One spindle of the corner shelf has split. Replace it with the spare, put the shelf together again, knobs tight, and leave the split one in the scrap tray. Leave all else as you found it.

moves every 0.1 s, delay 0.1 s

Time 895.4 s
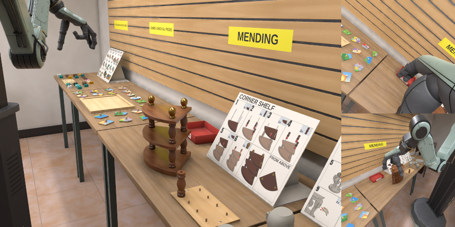C517 R396536613500600500587500550115t519487647i530625649m508626650r486548583e379535529

R501500499t500502501i500496501m500498500
R507501493t500505501i500492501m500495500r500499498
R515503486t500508501i500490500m500492500
R525504477501501500500t500510501i501490500m500490500
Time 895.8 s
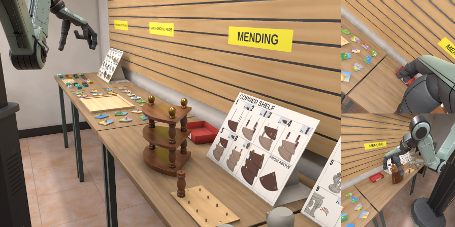C517 R398536611500600500587500550112t520490648i530618650m508622650r487548580e380535528

R532503469t500510501i501490500m500489500
R533503466500501500500i500490500m500489500
R532504467499502500500t500504499i500489500m500489500
R531504468t500503498i500496500m500489500
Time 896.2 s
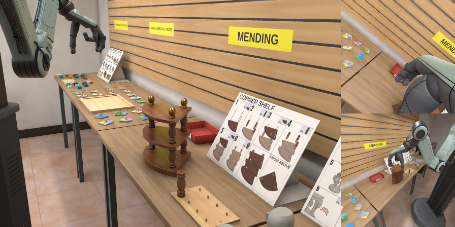C517 R412538597500600501587500549086t520502650i531605650m508608650r487548580e386540518

R531503468t500506499i500496500m500495500
R531502468499502500500t500509500i500497500m500496500
R531502467t499500500i500499500m500499500
R532503467499502499500t500512500i499493500m500491499r500500498
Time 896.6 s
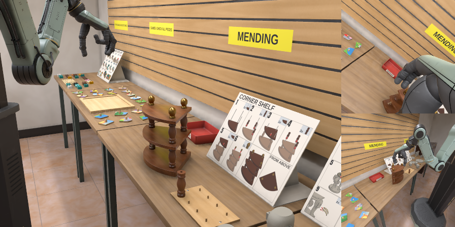C517 R426539583499600501589500546072t520509649i531599650m508600650r487548580e391544508

R532504468t500500499i500499500m500499500r500500499
R532504468t500503500r500500501
R532504468500501499500t500499500r500500501
R532505467500502500500t500502500m500501500
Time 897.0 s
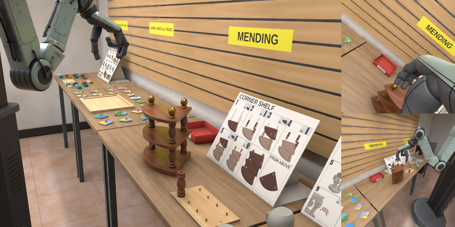C517 R441541569500600500589500545068t519512649i531598650m508598650r487548580e394547498

R533505468
R532504468499502499500
R530505466
R530506465500503499500
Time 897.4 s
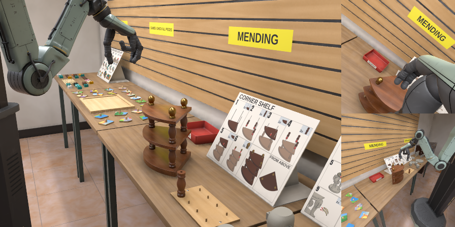C517 R456543554499600500590500543066t519514649i531598650m508599650r487548580e395548491

R529507464500505499500
R528506464500506499500
R527506463499506499500
R525507463499506500500
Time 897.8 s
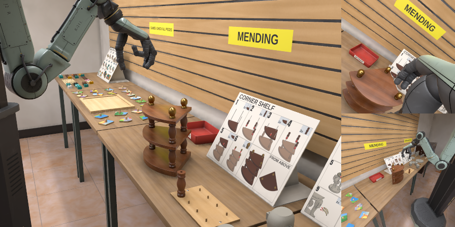C517 R469546538500600501593500537066t519514649i531598650m508599650r487548580e395549484

R524507463499506500500
R524507463499506499500
R523507464500506499500
R519506471500506499500
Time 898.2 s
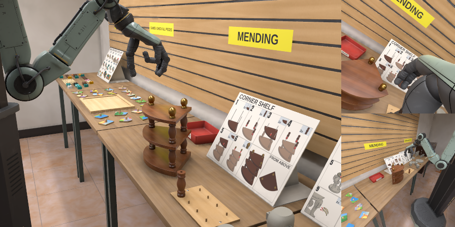C517 R480549522499600501596500528066t519514649i531598650m508599650r487548580e395549481

R513504479499504499500
R507502490499502499500
hold
hold
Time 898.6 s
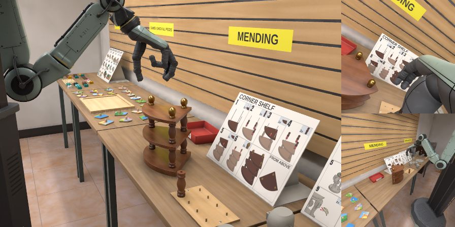C517 R485551514500600501597500523066t519514649i531598650m508599650r487548580e395549480

hold
R501501502500503500500
R503503504500507500500
R505506507500511500500
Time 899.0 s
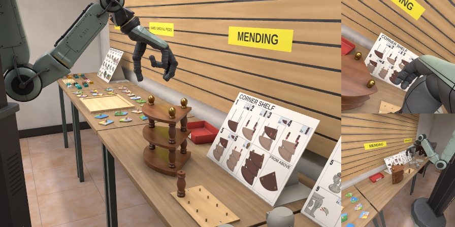C517 R485551515500600501598500520066t519514649i531598650m508599650r487548580e395549480

R506507509500514500500
R506507509500515500500
R506508509499515500500
R506508508499514500500
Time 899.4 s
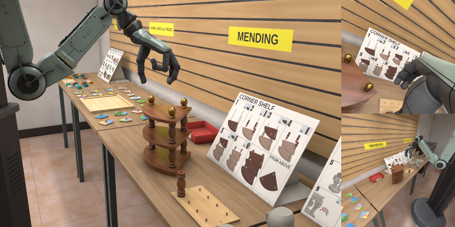C517 R488554518500600500600500499066t519514649i531598650m508599650r487548580e397549482

R507507508500514499500
R507507508500515499500
R506508508500515500500
R506508509500515500500
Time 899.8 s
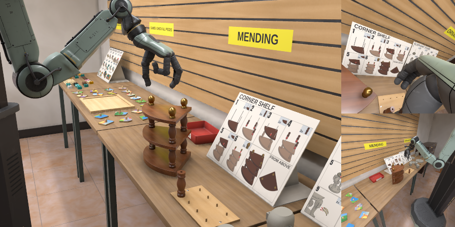C517 R491558522500600500597500476066t519514649i531598650m508599650r487548580e400548485

R506508508500514500500
R505506507500511500500
R504504505500508500500
R501502502500504500500
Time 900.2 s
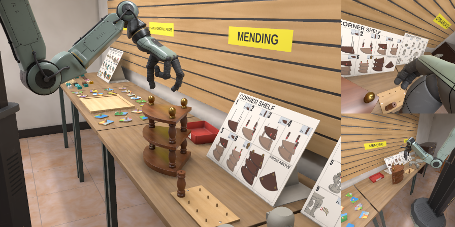C517 R494561525500600500590500457066t519514649i531598650m508599650r487548580e404547490

hold
hold
R501504502500503500500
R503508505500507500500
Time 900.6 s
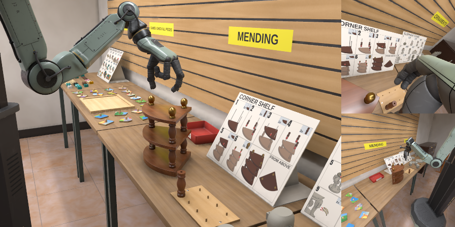C517 R494561526501600500589499455066t519514649i531598650m508599650r487548580e404547490

R505511508500511500500
R505514510500515500500
R505515510500516500500
R506515509500516500500
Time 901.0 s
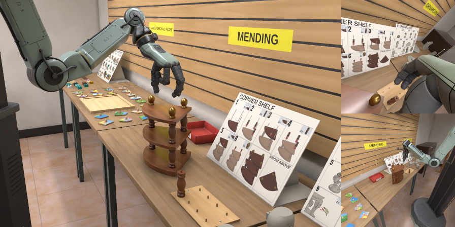C517 R496567529501600500579500438066t519514649i531598650m508599650r487548580e407545494

R506515509500516500500
R506514509500515500500
R505511507500512500500
R504508504500509500500
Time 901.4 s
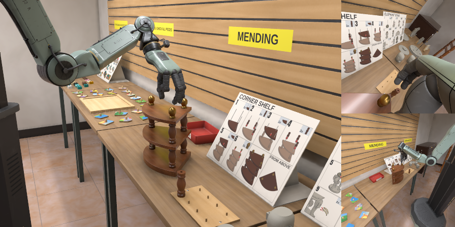C517 R498573533501600500562499421066t519514649i531598650m508599650r487548580e413543500

hold
R500500500
R500500500
hold
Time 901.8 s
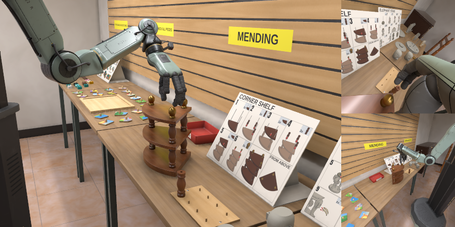C517 R499575534500600500557499418066t519514649i531598650m508599650r487548580e415541502

R500501500t500502500i500498500m500498500
R501505500500502500500t500505500i500495500m500495500
R502510500500504500500t500505500
R502515499500505500500t500505500i500498500m500498500
